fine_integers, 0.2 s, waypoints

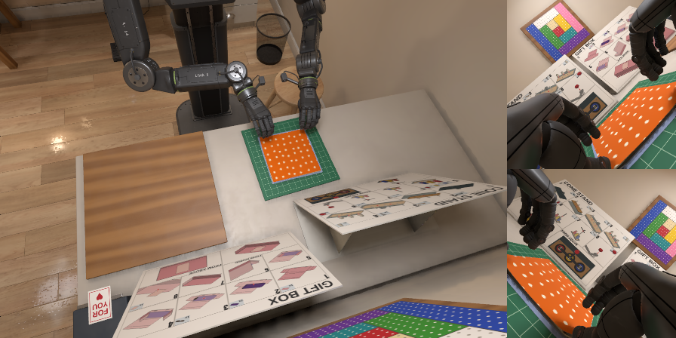R 490 117 895, 54 15 -83, 80 22 56, 21, tips 13 22 104, 18 56 105, 3 56 105, -10 57 102, -23 58 92. L 491 241 896, 54 -14 -83, -80 21 -56, 22, tips 13 -22 105, 18 -56 105, 3 -56 105, -11 -56 102, -23 -58 92. Base. Camera 911 -91 1633, -37 16 -91, 26 96 6
49006,11719,89481,16428,21530,6644,2125,1262,2207,10440,1751,5580,10512,317,5604,10484,-1043,5686,10238,-2326,5796,9162,49149,24072,89606,-16544,21383,-6544,2159,1281,-2216,10464,1759,-5648,10503,329,-5624,10497,-1052,-5646,10214,-2288,-5781,9212,0,0,0

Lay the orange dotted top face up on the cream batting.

47936,11714,90007,16431,21530,6644,2114,1259,2218,10440,1748,5576,10509,320,5608,10485,-1041,5693,10235,-2346,5826,9189,48080,24064,90120,-16550,21390,-6547,2171,1282,-2227,10465,1777,-5631,10470,337,-5661,10495,-1024,-5612,10205,-2286,-5799,9213,0,-14,0
